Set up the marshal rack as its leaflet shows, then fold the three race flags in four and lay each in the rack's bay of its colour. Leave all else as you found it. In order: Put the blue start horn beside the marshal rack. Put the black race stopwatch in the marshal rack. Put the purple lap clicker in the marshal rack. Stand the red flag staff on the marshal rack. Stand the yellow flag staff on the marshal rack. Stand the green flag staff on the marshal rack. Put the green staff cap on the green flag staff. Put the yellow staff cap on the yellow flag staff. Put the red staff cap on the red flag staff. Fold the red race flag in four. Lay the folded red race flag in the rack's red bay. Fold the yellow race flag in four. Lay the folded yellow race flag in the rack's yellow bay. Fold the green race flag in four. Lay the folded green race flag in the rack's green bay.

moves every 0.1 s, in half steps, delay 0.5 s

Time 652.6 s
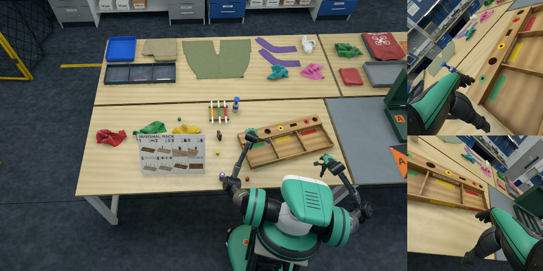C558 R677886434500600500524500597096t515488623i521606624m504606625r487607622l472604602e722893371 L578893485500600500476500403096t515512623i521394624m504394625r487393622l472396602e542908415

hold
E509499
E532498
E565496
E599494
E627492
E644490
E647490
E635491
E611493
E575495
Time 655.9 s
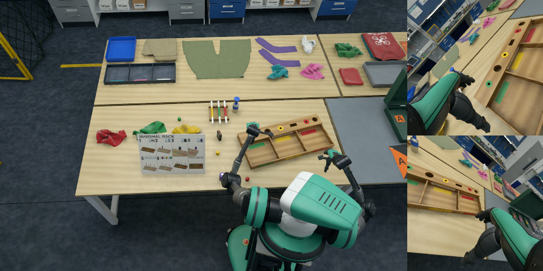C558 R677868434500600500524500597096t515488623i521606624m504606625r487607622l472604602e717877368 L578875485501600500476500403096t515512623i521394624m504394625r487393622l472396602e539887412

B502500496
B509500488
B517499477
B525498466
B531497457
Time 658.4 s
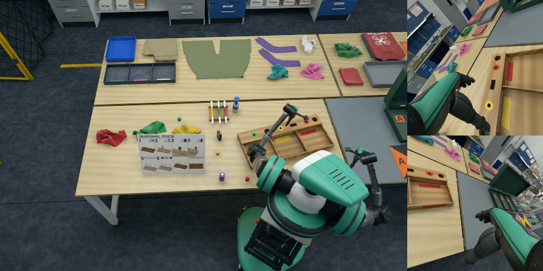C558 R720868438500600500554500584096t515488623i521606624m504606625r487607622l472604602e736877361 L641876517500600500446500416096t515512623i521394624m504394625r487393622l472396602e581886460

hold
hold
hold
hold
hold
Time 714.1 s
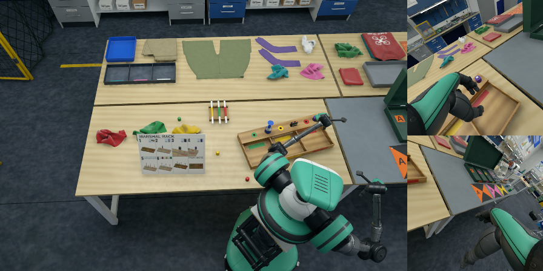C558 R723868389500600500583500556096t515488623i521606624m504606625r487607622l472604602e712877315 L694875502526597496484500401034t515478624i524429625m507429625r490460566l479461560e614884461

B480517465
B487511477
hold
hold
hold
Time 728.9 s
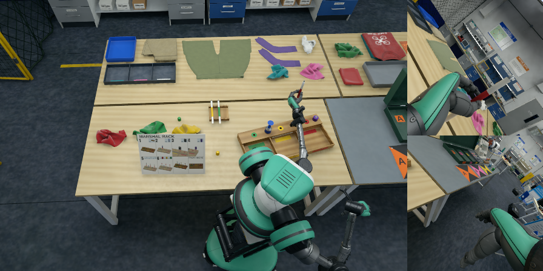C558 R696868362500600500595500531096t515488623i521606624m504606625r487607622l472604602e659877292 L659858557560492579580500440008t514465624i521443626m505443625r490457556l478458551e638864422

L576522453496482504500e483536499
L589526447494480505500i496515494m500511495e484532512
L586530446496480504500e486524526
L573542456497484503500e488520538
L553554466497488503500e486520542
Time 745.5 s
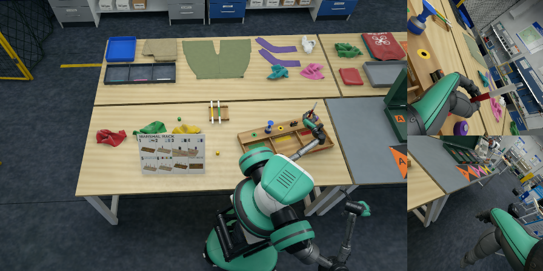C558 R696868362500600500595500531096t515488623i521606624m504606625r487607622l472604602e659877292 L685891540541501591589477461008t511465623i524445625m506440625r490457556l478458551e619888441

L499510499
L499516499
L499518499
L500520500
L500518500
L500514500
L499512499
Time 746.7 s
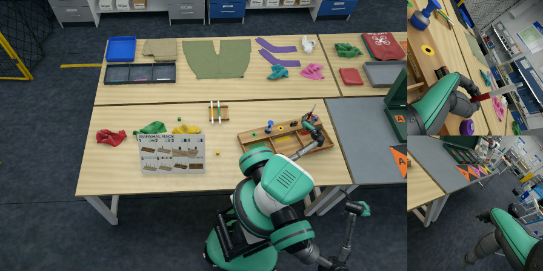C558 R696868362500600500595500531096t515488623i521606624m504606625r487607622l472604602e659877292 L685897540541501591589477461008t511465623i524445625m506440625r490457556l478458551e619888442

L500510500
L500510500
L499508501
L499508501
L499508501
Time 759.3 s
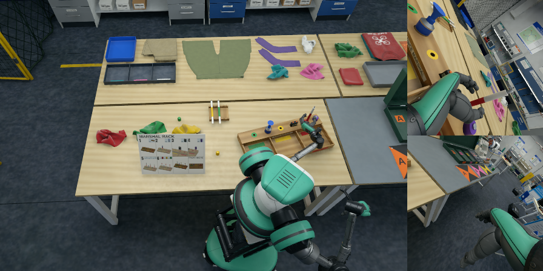C558 R696868362500600500595500531096t515488623i521606624m504606625r487607622l472604602e659877292 L682895534541501591589477460042t515482624i524425625m507425625r490459566l478461560e616892438

L433432501477500529500e465502553
L432434502477502529500e475496550
L429442508477500526500e485494535
L426454516476496521500e496492525
L418476525474492516500e495494521
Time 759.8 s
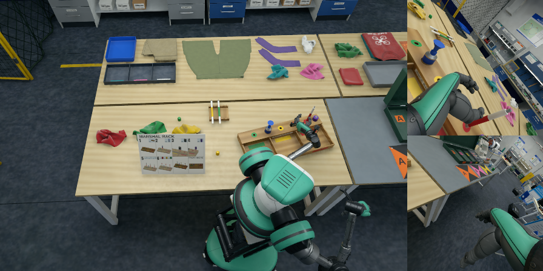C558 R696868362500600500595500531096t515488623i521606624m504606625r487607622l472604602e660877293 L668884527540519590592487462043t515482624i524425625m507425625r490459566l478461560e603901437

L411492532474490510500e492496521
L406504536471488507500e494498511
L403508536471488507500e498498510
L402506535471488507500e499494514
L403506533473488508500e509492510
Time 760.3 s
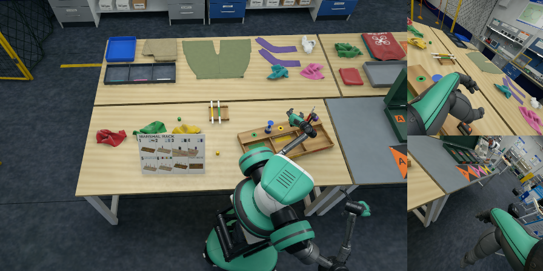C558 R696868361500600500595500531096t515488623i521606624m504606625r487607622l472604602e659877292 L650871528533545583593499464043t515482624i524425625m507425625r490459566l478461560e598901447

L405502535474488507500e516486512
L406504536471488507500e526480514
L405504538471488507500e533474519
L407506538473488508500e533470522
L409506536473488508500e536464525
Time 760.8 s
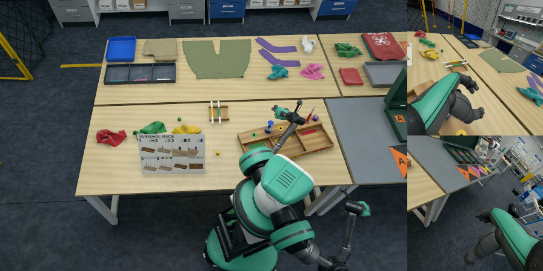C558 R696868361500600500595500531096t515488623i521606624m504606625r487607622l472604602e659877292 L625873537522566571596497473043t515482624i524425625m507425625r490459566l478461560e596900451

L409506536474488507500i500501500e541454528
L410514535476488506500t500499500e540454526
L412522534478490506500t500500501e514466533
L409528531480492505500t500495500i500502500m500503500l501500499
L405530529483494505500t500498500i500501500m500501500l501500500
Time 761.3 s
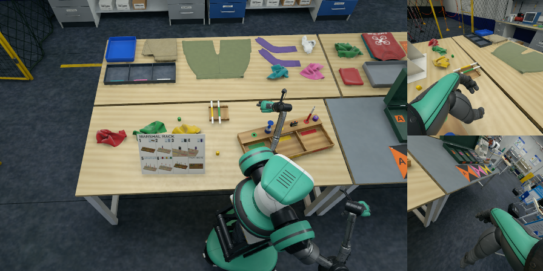C558 R696868361500600500595500531096t515488623i521606624m504606625r487607622l472604602e660877292 L601875546511583555598498483043t515482624i524425625m507425625r490459566l478461560e603895455

L405532526484496503500
L408532524484496501500m500501500
L410532522484494501500m500501500
L410530522486494502500
L410532522486496502500t500495499i500503499m500502499l500500499
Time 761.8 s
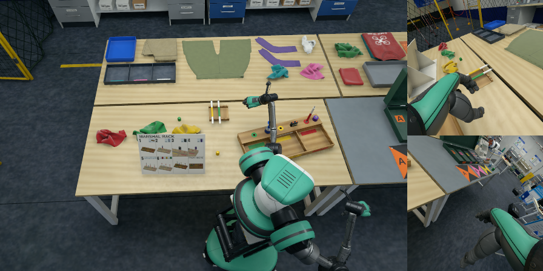C558 R696868361500600500595500531096t515488623i521606624m504606625r487607622l472604602e660877293 L578881553504593536600499491039t515480625i524426625m507426625r490459566l479461560e608886463

L408532524484496501500t500499500i500502500m500501500l499500500
L408532526484496501500t500497500i500502500m500502500l500500499e441480539
L408532526484494501500t500500501l500500501e437476541
L407532528484494501500t500497500i500501500l501500500
L407534528486496502500t500500501
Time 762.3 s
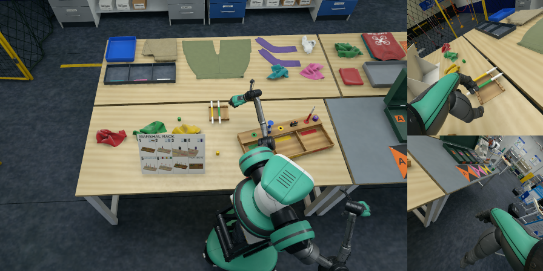C558 R696868361500600500595500531096t515488623i521606624m504606625r487607622l472604602e660877293 L554889559502597523600499495038t515479624i524427625m507427625r490459566l479461560e598883473

L407534528486496502500t500501500
L412536525486496502500t500501500
L441544521
L474556518496498501500
L496556514
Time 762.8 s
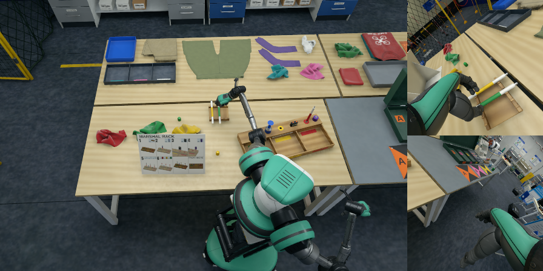C558 R696868362500600500595500531096t515488623i521606624m504606625r487607622l472604602e659877292 L531898565501600509600499499032t515476624i524429625m507429625r490459566l479461560e584877483

L501542510501500501500
L500524506
hold
hold
hold
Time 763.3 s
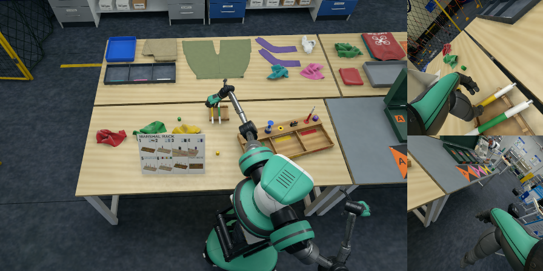C558 R696868361500600500595500531096t515488623i521606624m504606625r487607622l472604602e659877292 L516910571501600499600499502032t515477625i524430625m507429625r490459566l479461559e569868490

hold
L500506500i500501500m500501500
L500516500t500499500i500499500m499500500
L499526501t500495499i500502500m500502500
L497530503t500498500
L497528503t500496500
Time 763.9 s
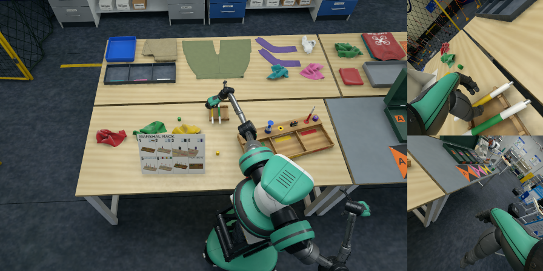C558 R696868362500600500595500531096t515488623i521606624m504606625r487607622l472604602e659877292 L516914572500600500600500502032t515477625i524430625m507429625r490459566l479461559e567868490

L499524501t500501500
L499518501t500501500
L497514500
L497508500
hold
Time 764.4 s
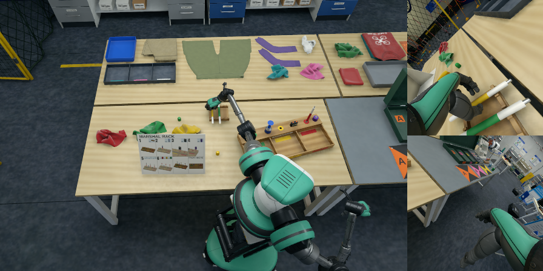C558 R696868362500600500595500531096t515488623i521606624m504606625r487607622l472604602e659877292 L516920572500600500600500502028t515474624i524431625m506431625r490459566l479461559e566868490

hold
hold
Lt500498500i500502500m500502500
Lt500492500i500508500m500508500
Lt500497500i500501500m500501500
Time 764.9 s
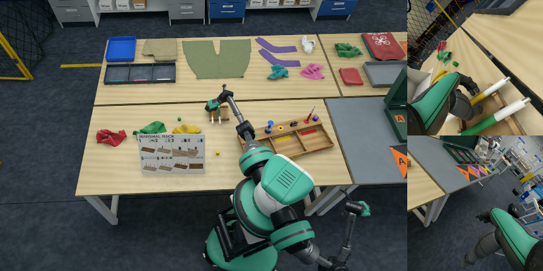C558 R696868362500600500595500531096t515488623i521606624m504606625r487607622l472604602e659877292 L515923572500600500600500502028t515474624i524432625m507431625r490459566l479461559e564867490

Lt501485496i499507498m499507498r500500499l500500498
Lt500498500i500503500m500503500r500501501l499500500
Lt500498501l500500501
Lt500502500i500499500m500499500r500500501l500500501
Lt502486495i499505498m499506497r500499498l500499499
Lt503474488i498511495m499512494r500500497l501500497
Lt504468485i498517494m499517493l501500497
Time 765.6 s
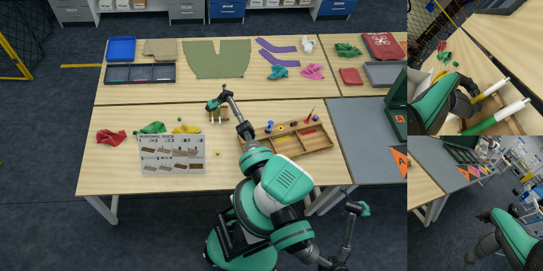C558 R696868362500600500595500531096t515488623i521606624m504606625r487607622l472604602e659877292 L515923572500600500600500502013t515465623i523438624m506437624r490459565l479461559e564867490

Li498517493m499517492r500500497l501500497
Lr500500497
Lt503471486i497515494m500515493l500500498
Lt503473488i497513495m501513494r500500497l500500498
L500496500t503476490i498512496m501511495l500500498
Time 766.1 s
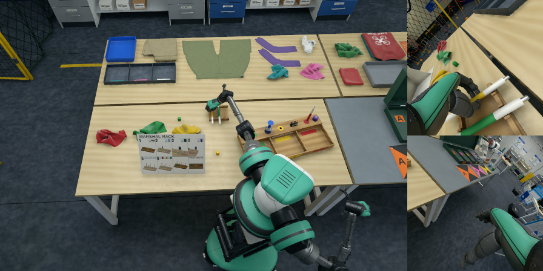C558 R696868362500600500595500531096t515488623i521606624m504606625r487607622l472604602e659877292 L515924572500600500600500502008t515463622i523439624m506440624r490460564l479461558e564867490

L500488500t502478491i499511496r500500497l500499498
L500478500t502480492i499510496m501510495r499499497l500499498
L500470500t501482493i499510497m501509496
L500462500t501483493i499509497l500499499
L500452500t501484494i499508498m499508497r500499499l500499499
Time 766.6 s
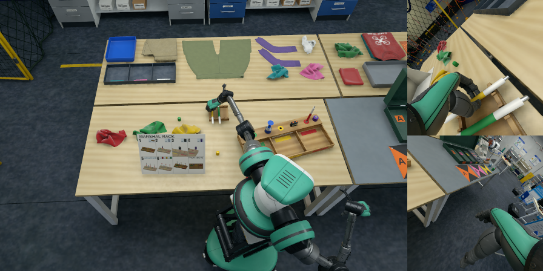C558 R696868362500600500595500531096t515488623i521606624m504606625r487607622l472604602e659877292 L515923572500600500600500502008t515463623i522440624m505441624r491460560l479461554e564867490

L500448500
L500446500t501485494r500498499l500499499
L500458500t501485495i499507497
L499478501t501486495m500508496e493496501
L500494500
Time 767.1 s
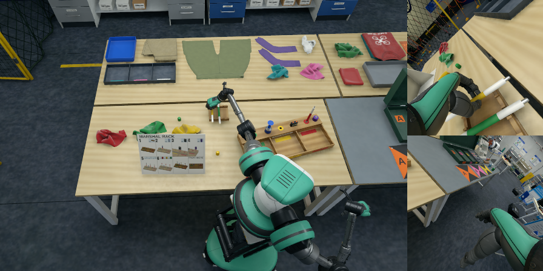C558 R696868362500600500595500531096t515488623i521606624m504606625r487607622l472604602e659877292 L515917573500600500600500502008t515464623i524440625m507440625r490459557l479459552e566867490

Lt501484494
hold
Lt501482493i498508497m499509496
hold
L509494498503500500500t501481493i498509497m499510495
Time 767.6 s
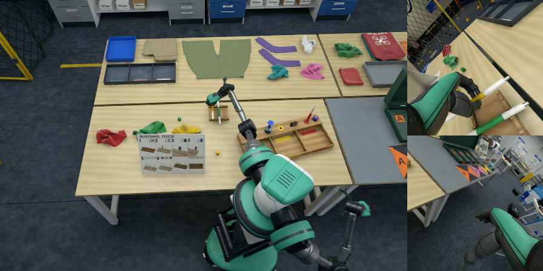C558 R696868362500600500595500531096t515488623i521606624m504606625r487607622l472604602e659877292 L515907573500600500600500502009t515464623i524440625m506440625r490457556l478458551e567865491

L527480494511500501500i499510497
L552466489521502500500
L573454483530502500500
L583448482534502499500
L583446482535502500500
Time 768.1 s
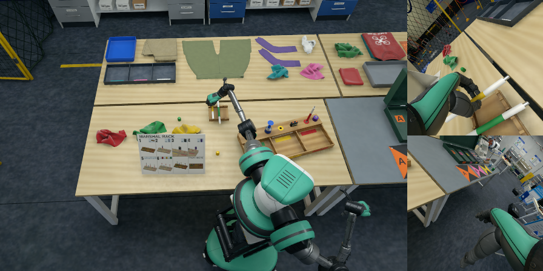C558 R696868362500600500595500531096t515488623i521606624m504606625r487607622l472604602e659877292 L515907573500600500600500502009t515464623i523440624m506440625r490457556l478458551e567865491

L582444483535502500500t501482493i499508497m500509496
L582444483534502499500
L580442484534502499500t501483494e549528456
L580444484534502499500e541528455
L580446484534502499500t501484494
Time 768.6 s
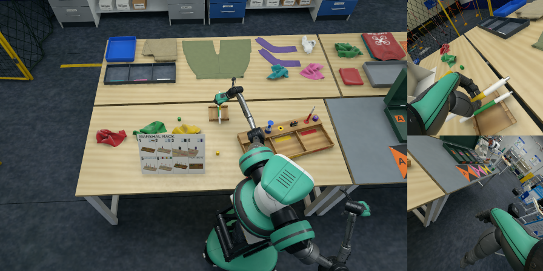C558 R696868362500600500595500531096t515488623i521606624m504606625r487607622l472604602e659877292 L531897570500597523600499500008t515464623i523441625m506441624r490457556l478458551e582877484

L580446484534504499500
L579450483535502500500
L580456479535500500500
L582464477535498500500
L585466478534498502500
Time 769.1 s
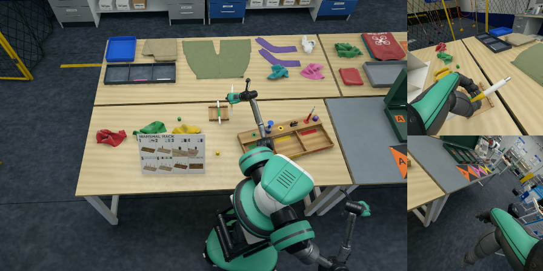C558 R696868362500600500595500531096t515488623i521606624m504606625r487607622l472604602e660877293 L551882567501586552600500498009t515464624i524441625m507441625r490457556l478458551e597885472

L586468479534496502500e509522454
L586466479534496499500e482530468
L583466479534496499500e454536488
L582468477535496500500e445532501
L582468477535496500500e460520504
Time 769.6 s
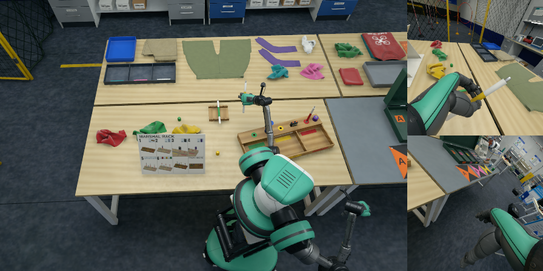C558 R696868362500600500595500531096t515488623i521606624m504606625r487607622l472604602e660877293 L572870562501566575600501498009t515464624i524441625m507441625r490457556l478458551e605890459

L583468479535496500500e479508503
L585468480535496500500e497500503
L585470480534496502500e507494502
L581486470530498500500t502484494i499507498m499508496e503498500
L575514454521500500500e492508488
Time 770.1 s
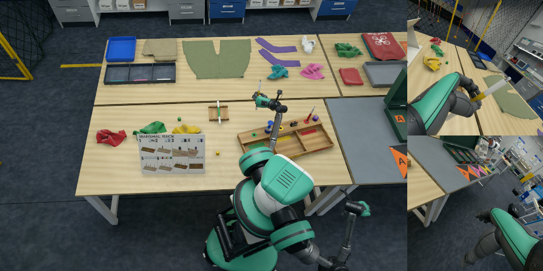C558 R696868362500600500595500531096t515488623i521606624m504606625r487607622l472604602e660877293 L594861557498540592600501502008t515464624i524441625m507441625r490457556l478458551e600898453

L568538441513502499500e478516488
L564544437508502500500e484516482
L563544435510500502500e497514476
L564546434511500501500t502485495m499508497e509510468
L561548439510500502500e509508468
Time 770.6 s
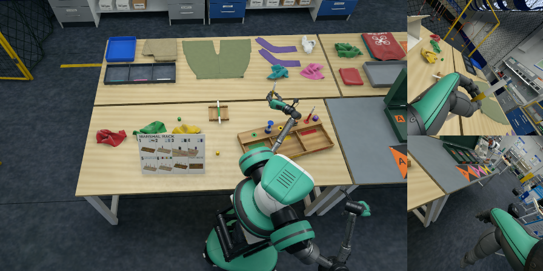C558 R696868362500600500595500531096t515488623i521606624m504606625r487607622l472604602e659877292 L615854551494513599600500506009t515464624i524441625m507441624r490457556l478458551e599898453

L551556449508500500500e507508469
L533564462i498507498e500510473
L515568475e491510478
L506562486
L500552492t501487495i499506497m500506497
